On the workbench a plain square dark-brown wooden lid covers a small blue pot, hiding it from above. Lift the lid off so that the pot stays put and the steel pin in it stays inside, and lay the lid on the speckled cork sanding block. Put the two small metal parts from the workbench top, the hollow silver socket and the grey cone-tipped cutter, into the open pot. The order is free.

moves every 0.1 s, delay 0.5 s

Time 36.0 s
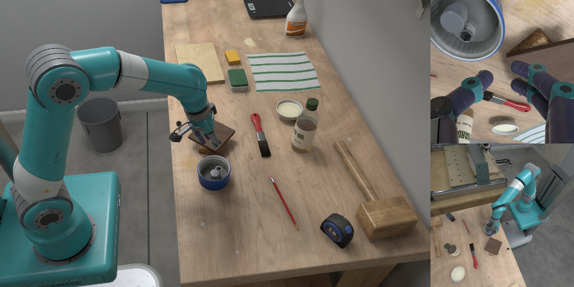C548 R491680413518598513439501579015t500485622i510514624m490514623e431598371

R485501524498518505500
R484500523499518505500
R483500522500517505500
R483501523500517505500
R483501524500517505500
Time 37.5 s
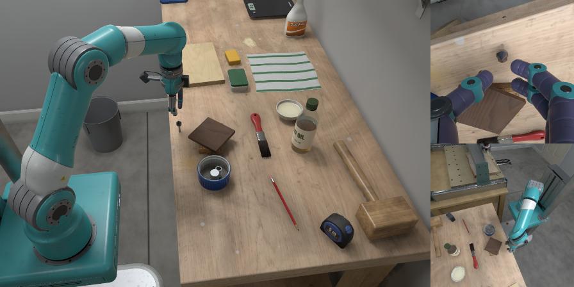C548 R468682444500600500510500600015t500485622i510514624m490514623e432607392

R502521500
R502524501
R502521501i500501500
R501516501
R501511500
R501509500
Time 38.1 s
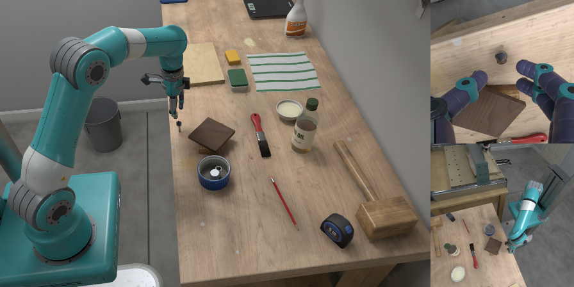C548 R468686444500600500510500600028t500478622i510521623m490521623e433608393

R501505500
hold
hold
R499500498t500504500i500496500m500496500
R499500497i500495500
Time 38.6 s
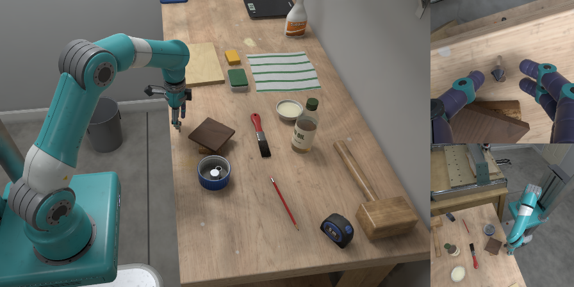C548 R469695445500600500510500600031t500477622i510522623m490522623e435611396

Rt500504500i500495500m500496500
R500500499t500504500i500495500m500496500
Rt500504500i500495500m500496500
Rt500504500i500495500m500496500
Rt500504500i500495500m500496500
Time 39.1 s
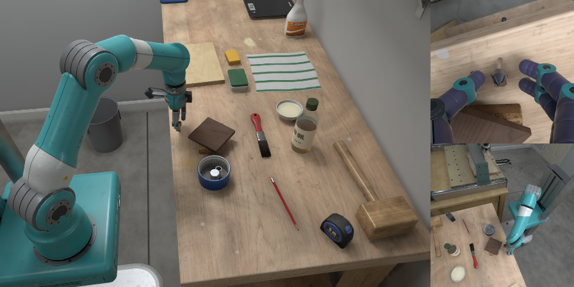C548 R469696444500600500510500600026t500479622i510519623m490520623e435611395

Rt500504500i500495500m500496500
Rt500504500i500495500m500496500
Rt500504500i500495500m500495500
Rt500499500i500499499m500495500
Rt500501500i500498499m500499500
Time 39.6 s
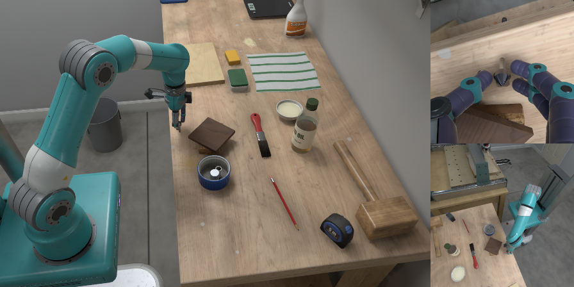C548 R469696444500600500510500600014t500485622i510513623m490514623e435610395

Rt500505498i500496498m500498499
Rt500510496i500494498m500497498
Rt500508497
Rm500496498
Ri500494498m500495498
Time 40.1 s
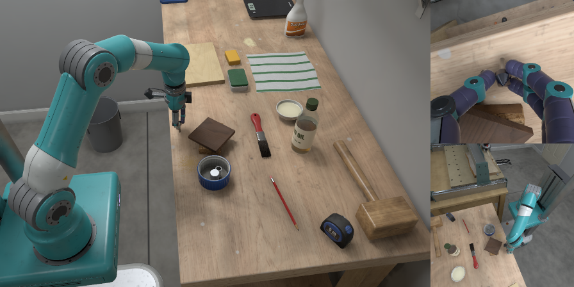C548 R469696444500600500510500600010t500486623i510509623m490510623e435610395

R500499500
R500492500
R500484499
R501474496t500507497
R504466491500501500500i500494498
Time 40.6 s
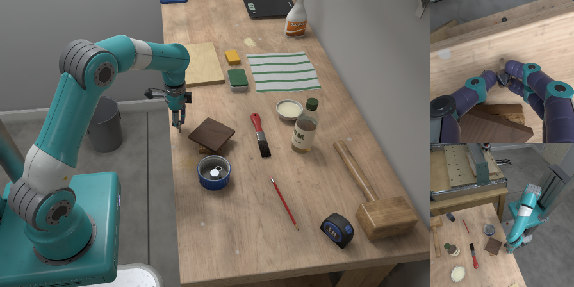C548 R469696444500600500510500600007t500488622i510509623m490511623e435610395

R509466481500502500500m500494498
R514472470500502500500t500508497
R518484460500502501500i500493497m500493497
R521496454499503501500
R524501453499503500500
